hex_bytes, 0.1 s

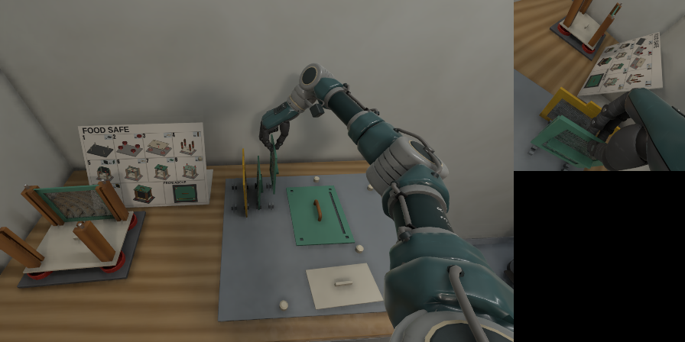R 51 462 594, 0 100 0, -100 0 -5, 1, tips 15 39 124, 24 54 125, 6 55 125, -10 43 56, -22 42 51. Base. Head -28 44. Camera 725, 0 69 72, 100 0 0

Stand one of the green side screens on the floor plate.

81E7F876C800800800FF1800800800800800800800800800800800800800800800800800800800800
